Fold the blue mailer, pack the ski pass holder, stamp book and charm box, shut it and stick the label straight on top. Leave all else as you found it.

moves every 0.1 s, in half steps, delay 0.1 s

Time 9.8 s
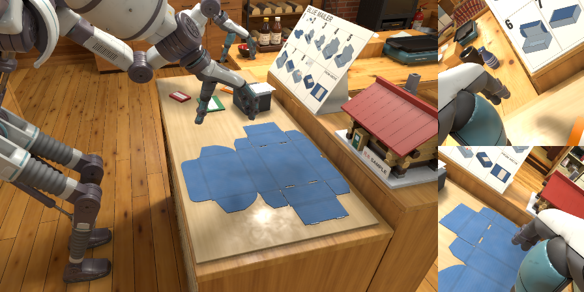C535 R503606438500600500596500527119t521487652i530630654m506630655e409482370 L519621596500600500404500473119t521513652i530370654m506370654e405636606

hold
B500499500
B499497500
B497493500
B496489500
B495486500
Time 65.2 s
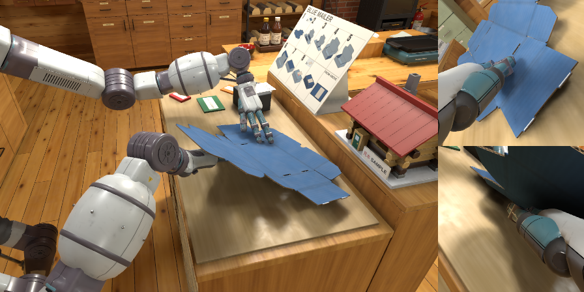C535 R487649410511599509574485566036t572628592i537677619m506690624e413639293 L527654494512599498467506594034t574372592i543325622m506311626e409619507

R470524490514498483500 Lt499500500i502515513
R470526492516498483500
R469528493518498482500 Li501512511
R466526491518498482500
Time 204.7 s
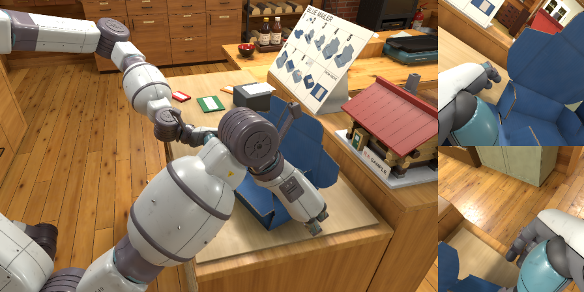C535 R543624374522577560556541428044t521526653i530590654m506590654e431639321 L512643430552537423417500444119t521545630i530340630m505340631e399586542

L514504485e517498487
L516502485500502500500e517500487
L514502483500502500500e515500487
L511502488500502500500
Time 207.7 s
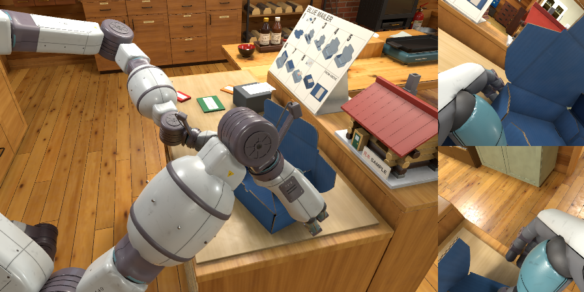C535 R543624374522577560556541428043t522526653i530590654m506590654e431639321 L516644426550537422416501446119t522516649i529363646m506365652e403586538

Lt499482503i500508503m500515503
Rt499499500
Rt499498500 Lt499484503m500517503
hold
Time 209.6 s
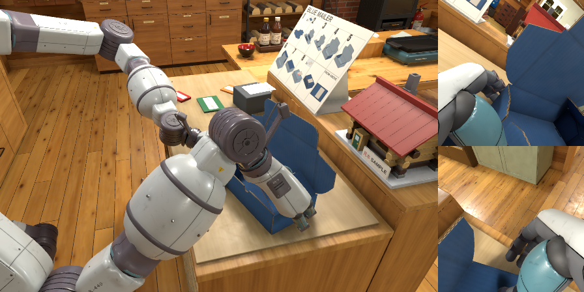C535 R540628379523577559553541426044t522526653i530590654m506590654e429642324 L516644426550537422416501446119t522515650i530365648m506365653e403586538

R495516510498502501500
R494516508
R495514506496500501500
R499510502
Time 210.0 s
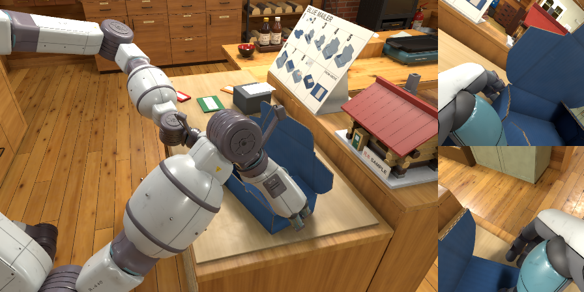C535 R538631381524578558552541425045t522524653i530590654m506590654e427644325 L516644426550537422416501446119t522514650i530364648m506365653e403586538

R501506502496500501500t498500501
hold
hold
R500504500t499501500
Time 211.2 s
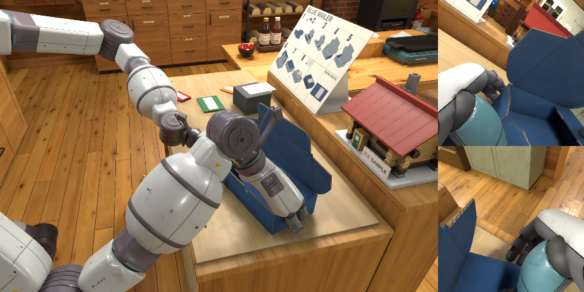C535 R538634382525582551551533421045t520524653i530590654m506590654e428643325 L516644426551537422416501446119t522517649i530360646m506365653e403586538

R501516504486500494500t501503500 Li500499499m499506501
R499516504488500493500e497498489
R497516505488500493500 Lt500499500i500499500
R497514505489500493500 Lt500496501i500501501m500506501
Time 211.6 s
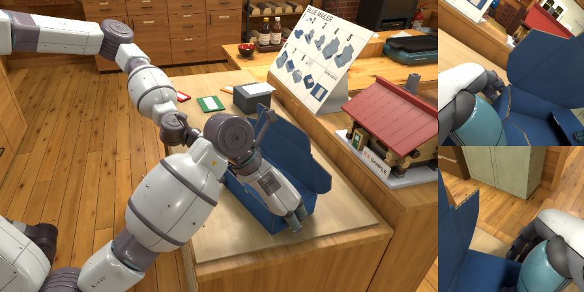C535 R538637383528586543552524418043t521527653i530590654m506590654e427643324 L516644426551537422416501446119t522519648i530360646m506366654e403586538

R499512504492500494500 Li500502501
Lt499495501i500503501m500507501
Rt499500501 Lt499497501
Rt499499501
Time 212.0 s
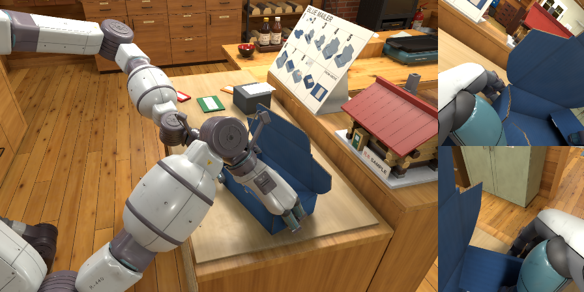C535 R538639383531587538553518417042t522527653i530590654m506590654e427643323 L516644426550537422416501446119t522517648i530361647m506366653e403586538

hold
Rt499500500i500499500
R502504499498502499500i500496500 Lt500499500i500499500m499507501
R502506499 Lm499506501
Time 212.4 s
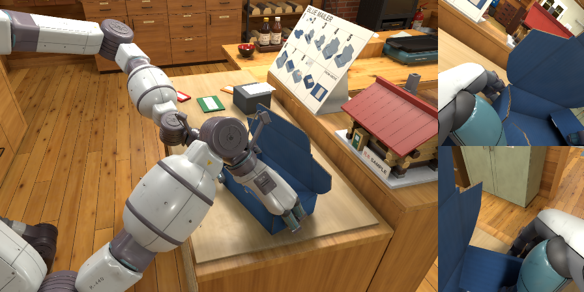C535 R538639383532587538553517417043t522526654i530589654m506590654e427643323 L516644426550537422416500446119t522518649i529363648m506366653e403585538

R503508497498500499500i500496500 Lt499500500
R503508497498500499500t500506499i500498500m500499500 Li500499499
R503506497495500497500t500508499
R501506498i500498500m500498500
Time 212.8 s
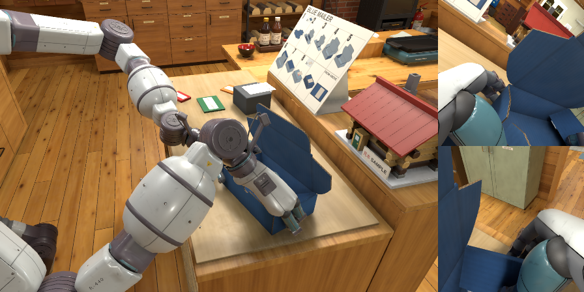C535 R538640383533587537553515416040t522528653i530586655m506590654e426643322 L516644426550537422416500446119t522519648i530361647m506366653e403585538

R503506497497500497500m500498500
R503506497498500499500t500504499i500496499m500498500 Lt500498500m500506501
R503504497t500505499i500496499m500498500 Lt500497501i500501501
Rm500498500
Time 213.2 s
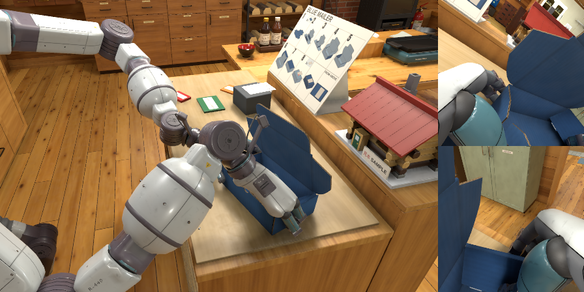C535 R539641382534588534553513416034t522531653i530584654m506588654e426644322 L516644426550537422416500446119t522519648i530361647m506366653e403585538

Rt500506499 Lt499495501i500502501
Rt500507499i500497500m500498500 Lt499496501
Rt500508498i500496499 Lt499498500i500499500
R501502498498500499500t501509498i500494499m500498499 Lt499500500m500505501
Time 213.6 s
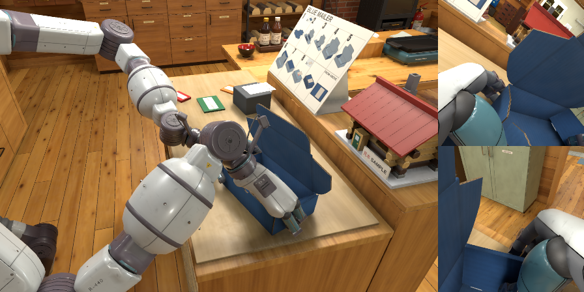C535 R539641382534588534553513416031t522533653i530583654m506585654e426643322 L516644426550537422416500446119t522518649i529362648m506366653e403586538

Rt501509498i500493498m500497499
R499504498497500497500t501508499
R499504498497500497500t500508499i499494499m500498500 Li500500499
R501504498495500497500t500508499i499494499m500498500 Lt499500500i500499499
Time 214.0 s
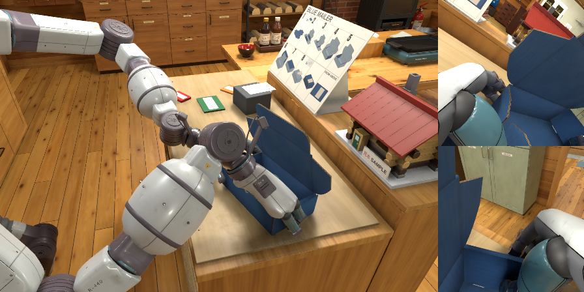C535 R539642381535588532553510416022t522538652i530579653m506582653e426644321 L516644426550537422416500446119t522519648i530361647m506366654e403585538

R501504498i499494499m500498500
R503506497498500499500t501507499i500494499m500497500 Lt499499500
R503506497497500497500t501507499i500494499 Lt499497501i500501501m499505501
Rt501508498i500494499m500497500
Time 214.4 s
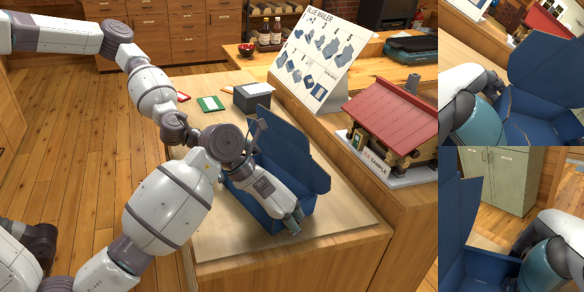C535 R540643380537588530553507415015t522542652i530575653m506579653e425644320 L516644426550537422416500446119t522519648i530360647m506367654e403585538

Rt501509497i500494498m500498499
Rt501509497i500494498m500498499
Rt500503499i500496499m500499500 Lt500499500i500499499
Rt500501500i500497500m500500501 Lt500500499i500498499m500504501
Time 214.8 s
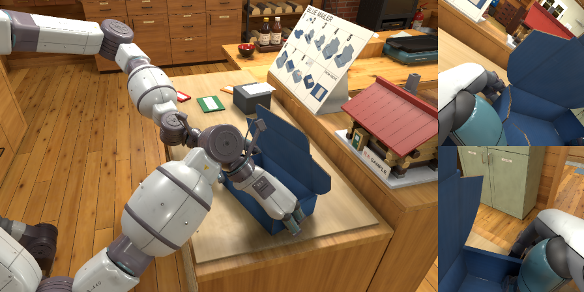C535 R540643380537588530553506415012t522544651i530574653m506577653e425644320 L516644426550537422416500446119t522519648i530361647m506367654e403585538

Rt500502500i500496500 Lt500501499
R500502500498500501500t501508498i500493498m500498500 Lt499500500
R502504499496500499500t501513496i500491497m500497499 Lt499496502i500502501m500505501
R502504499495500497500t502515495i500489496m500496498 Lt499493502i500503501
R503504497495500497500t502518494i499488496m500496498
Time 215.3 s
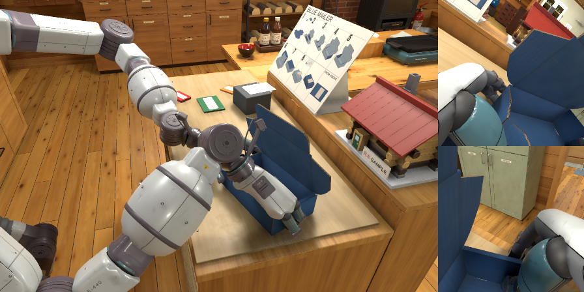C535 R540643380538588529553505415011t522544652i530573653m506576653e425643320 L516644426550537422416500446119t522521648i530359647m506367654e403585538

R503504497495500497500t502519493i499487495 Lt500495501
R502502499495498497500t502520493i499485495m500495499 Lt500498501
R502502499t502521493 Li500499500
R501502498498500499500t502520493i500484494m500495499
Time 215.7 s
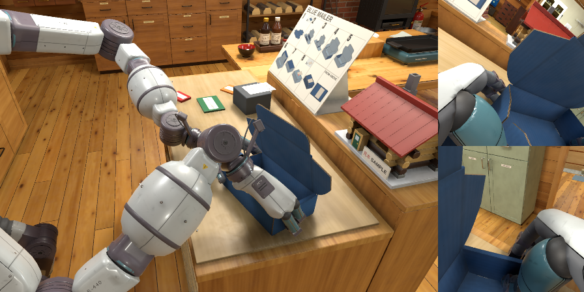C535 R540643380539588526554501416006t522547651i529572653m506573652e425643319 L516644426550537422416500446119t522518649i530362648m506366654e403585538

Rt502521492i500483493m500494498 L502502499500500500500t499499500
Rt502522492 Lt499500500i500499500
Lt499501499i500499499
L500500500i500499499
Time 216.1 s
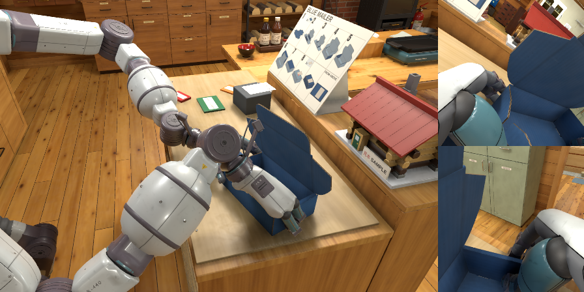C535 R540643380540588525553500415005t522547652i530572653m506573653e425643319 L516644426550537422416500446119t522519649i530360647m506367654e403586538

Lt499501499i500499499
Lt499499500
Lt499496502i500502501
Lt499493502
Li500503501
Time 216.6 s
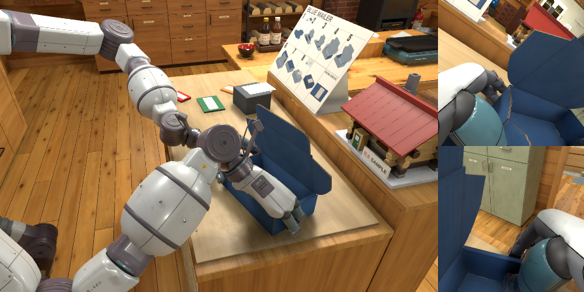C535 R540643380540588525553500415005t522547652i530572653m506573653e425643319 L516644426550537422416500446119t522521648i530360647m506368654e403586538

Lt499495501i500501500
Lt499498501i500499500
hold
hold
R500506500 Lt500498500
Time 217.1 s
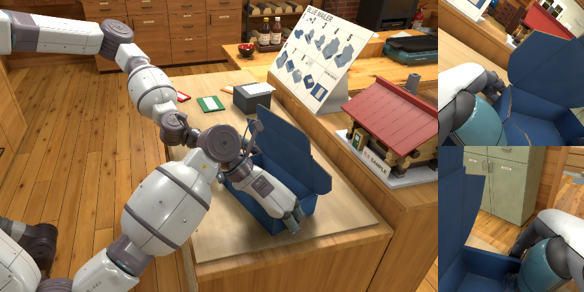C535 R540643380540588525553500415005t522547652i530572653m506573653e425643319 L516644426550537422416500446119t522519649i530361647m506367654e403586538

R500508500498500499500 Lt500499500i500499500
R501510502493500496500 Lt500500499
R501512502493500496500 Lt499501499i500499499
R501514502493500498500t501521492m501494497
R501514502495500497500e500498494
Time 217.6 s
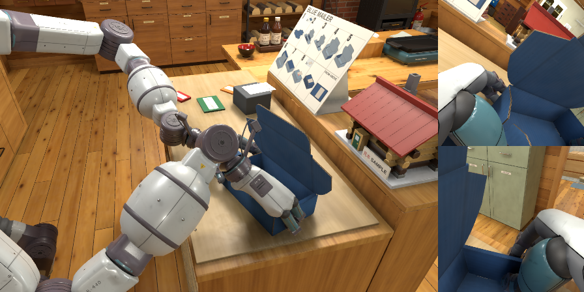C535 R540643380542588522553496415005t522547652i530572653m506573653e425643319 L516644426550537422416500446119t522520648i530360647m506367654e403586538

Lt500497501i500501500
Lt500493502i500503501m500505500
Lt499492503i500504502
hold
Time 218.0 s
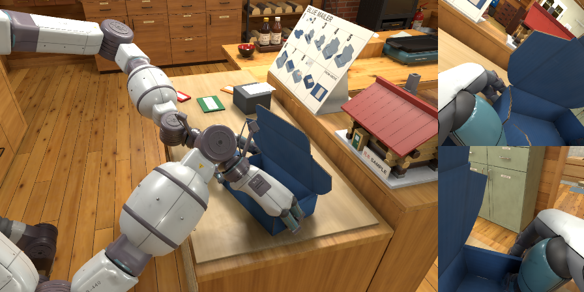C535 R540643380544588520553493415005t522547652i530572653m506573652e425643318 L516644425550537422416500446119t522518648i530361647m506367654e403586538

Lt499495502
L502502501t500496501i500499500
Rt500515495i499486495m500495498 Lt500498500i500498499m500505501
Rt500505498i500495498m500498499 Lt500499500i500497499
Rt500499500i500501500m500501500 Lt500501500
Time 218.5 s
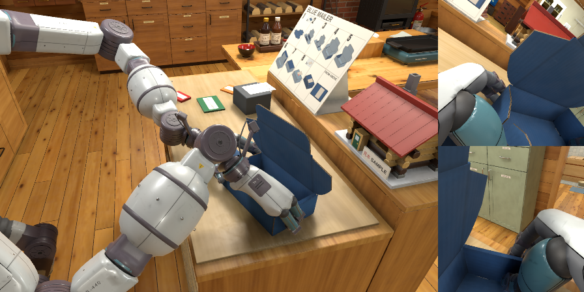C535 R540643380544588520553493415005t522547652i530572653m506573652e425643318 L516644426549537421415500447119t522518649i530363648m506367653e403586538

hold
Ri500501500m500501500
Rt500500499m500501500 Lt499499500i500499500
Rt500498500i500503500m500503500 Li500499499
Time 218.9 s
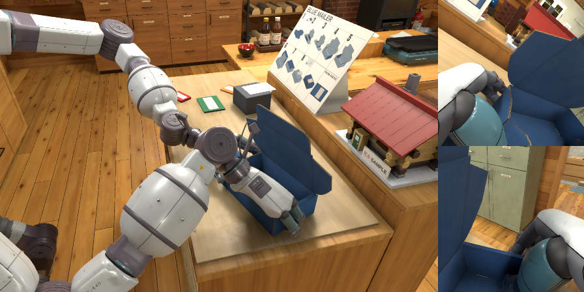C535 R540644380543588520553493416009t523545652i530574654m506574653e425643318 L516644426550537422415500447119t522521648i530360647m506368654e403586538

Rt499490500i500508500m500509500 Lt499500499
Rt499487501i500510500m500508501
Rt499490501i500506501
Rt500496501m500502501 Lt499496502i500501501
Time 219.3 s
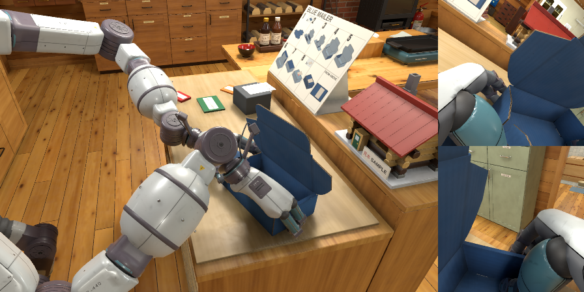C535 R540645380543588520553493416024t522537652i530581654m506581653e425643318 L516644426550537422416500446119t522521647i530360647m506368654e403586538

Lt499492503i500503502m499504501
Rm500500501 Lt499490503i500505502
Lt500493502i500503501
R500500500501500502500 Lt500496501i500500499m500505500
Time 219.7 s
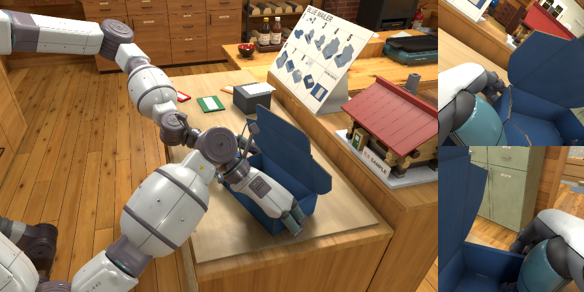C535 R540645380543588520553493416030t522533653i530583654m506583654e425643318 L516644426550537422416500446119t522519648i530362648m506368654e403586538

R501496498506500505500 Lt499498500i500498499
R501492496511500507500 Lt499500500i500497499
R499492496510500505500
R499496498 Lt499497501i500501500
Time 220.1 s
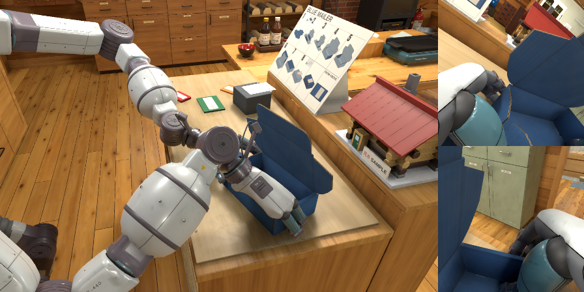C535 R540644380540588524553499415030t522533653i530583654m506583655e425643319 L516644426550537422416500446119t522519648i530361647m506367653e403586538

Lt499496501
Li500501500
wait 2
R498500501 Lt499496501
R498498501
Li500500501
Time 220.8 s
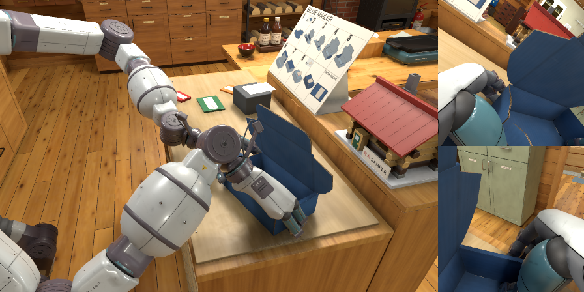C535 R540643380540588525553500415030t522533653i530583654m506583655e425643319 L516644426550537422416500446119t522518649i530362647m506367653e403586538

hold
hold
Lt498499500
R497494497 Lt499500500i500499499
R492484494 Lt499501500i500498499
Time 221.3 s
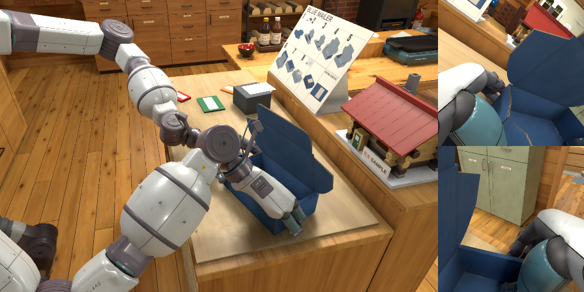C535 R540643380540588525553500415030t522533653i530583654m506583655e425643319 L516644426550537422416500446119t522518649i530362648m506366653e403586538

R487470491 Lt499501500m500505502
R480460489 Lt499501499i500498499m500505501
R477454486e508488485
R478452488
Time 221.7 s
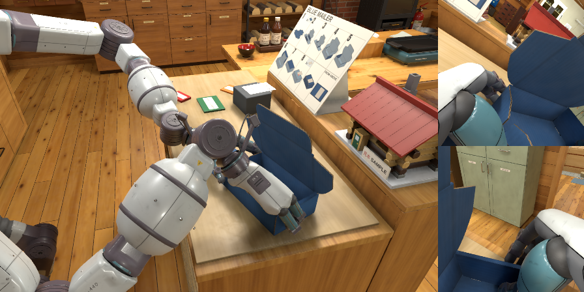C535 R536636378540588525553500415030t522533653i530583654m506583655e426642316 L516644426550537422416500446119t522521648i530360647m506368654e403586538

R484454490498494499500 Lt499498501
R491458497494482493500 Lt499495502i500502501
R493466504490474488500 Lt499493502i500503501m500504500
R493472511492470486500 Lt499494502m500504501
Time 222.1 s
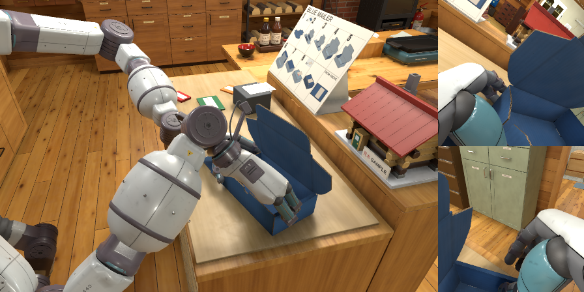C535 R534628376541588525558497418030t522533653i530583654m506583655e426640313 L516644426550537422416500446119t522521648i530360647m506368654e403586538

R492476515492470486500e488486452 Lt499496501i500501500
R493478517492468486500
R491482519491468484500 Li500499500
R491484519491468484500 Lt500498501
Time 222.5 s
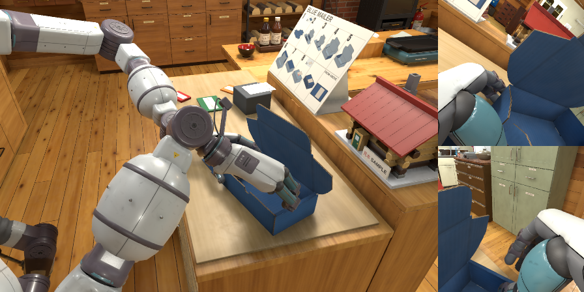C535 R532622379544585528573485433030t522533653i530583654m506583655e424637304 L516644426550537422416500446119t522519649i530362648m506367654e403586538

R490486522492468486500
R492488521492468486500 Lt499499500i500499500
R493490519491468484500 Lt499499500
R494494516491468484500e483476449 Lt499500500
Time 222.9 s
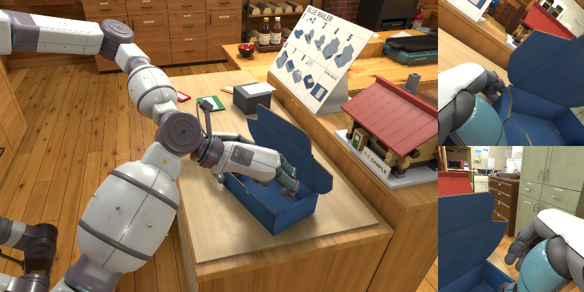C535 R530619384546583532584470455030t522533653i530583654m506583655e421634293 L516644426550537422416500446119t522520648i530361648m506367654e403586538

R497494511492468486500 Lt499500500m500504501
R498494509493468485500 Li500499499
R501496510493468485500 Lt500500499
R501496510492468486500
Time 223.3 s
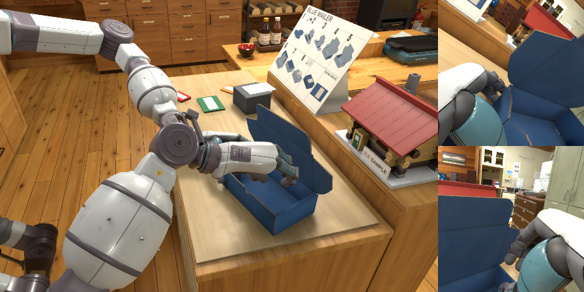C535 R530617387547580536588460475030t522533653i530583654m506583655e419629286 L516644426550537422416500446119t522521648i530360647m506368654e403586538

R503496510491468484500
R505496509491468484500 Lt499497501i500501500
R507498510492468486500 Lt499493502i500503501m499504500
R510494512493468485500e505452461 Lt499491503i500504502m499505500
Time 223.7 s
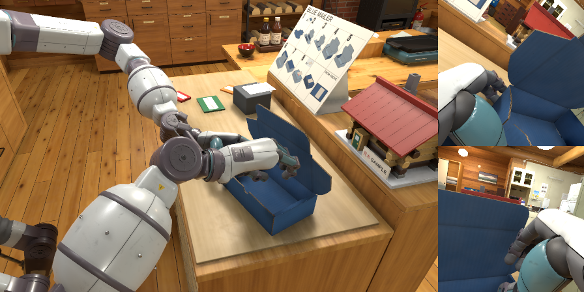C535 R530616389547578541586449498030t522533653i530583654m506583655e417623278 L516644426550537422416500446119t522521647i530360647m506368654e403586538

R509498510493468485500e507448462 Lt499493502
R511498507492468486500e511446466 Lt499495502m500507501
R511500507492468486500 Lt499496501m500507501
R512500507492468486500 Lt499498500i500499499m500507501
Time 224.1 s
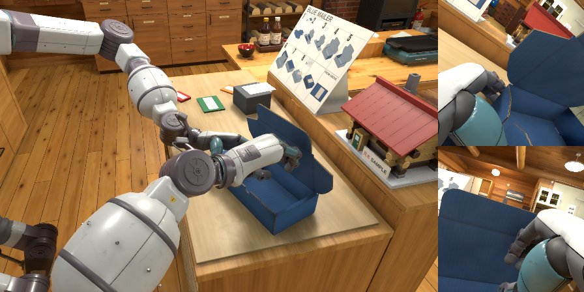C535 R531616392545577546578441521030t522533653i530583654m506583655e419613271 L516644426550537422416501446119t522517649i530363648m506366653e403586538

R512500505492470488500 Lt499499500i500498499m500506501
R511498503495478489500 Lt499500500i500497499
R508498500498486494500
Lt499498501i500500501
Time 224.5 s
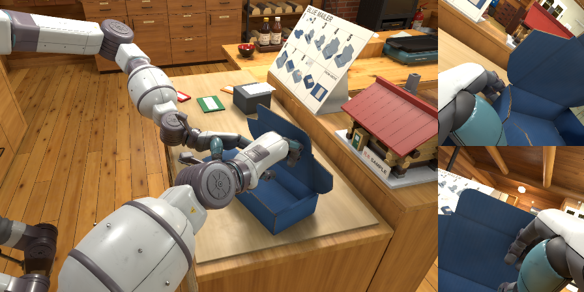C535 R534615394543575550566436540030t522533653i530583654m506583655e423600266 L516644426550537422416500446119t522519649i530361647m506366653e403586538

R502498499500498500500 Li500501500
R500502500 Lt499499500i500500499
Li500499499
R502498501 Lt500500499i500498499m500505501
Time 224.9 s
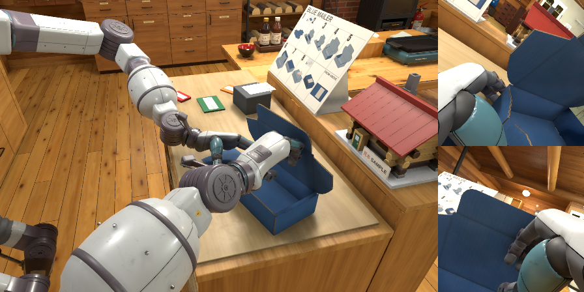C535 R534615393542575551565436541030t522533653i530583654m506583655e423599265 L516644426550537422416500446119t522519649i530362648m506367653e403586538

R508494506 Lt499499500i500499500
R516492512 Lt499497501i500501501
R521490515 Lt499494502i500503501m500505501
R524490516 Li500503501m500506501
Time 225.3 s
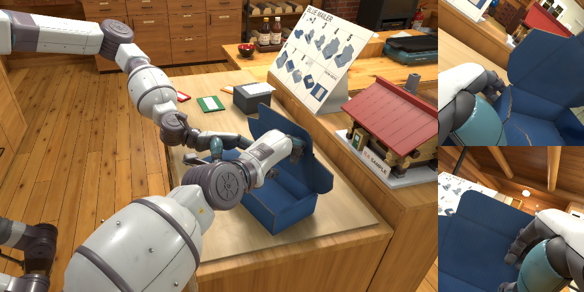C535 R536614395542575551565436541030t522533653i530583654m506583655e425599267 L516644426550537422416500446119t522520648i530360647m506368654e403586538

R526490517 Lt499496501i500501500m500506501
R528492517m500501500 Lt499498501m500506501
R528494517
R528496517m499501500 Lt498499500
